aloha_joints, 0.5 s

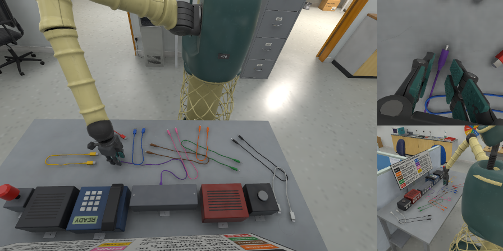R joints 130 47 1 107 -67 -32 124, 618 -519 853, 0 1 -100, -99 17 0, 29. Torso joints 735. Base. Camera 1024 -234 1593, -64 7 -77, 3 100 6
[2.276, 0.821, 0.016, 1.868, -1.167, -0.555, 2.170, 0.26, 0.735, 0.000, 0.000, 0.000]

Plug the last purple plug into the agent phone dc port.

[2.240, 0.818, 0.026, 1.854, -1.175, -0.535, 2.177, 0.26, 0.735, 0.000, 0.000, 0.000]
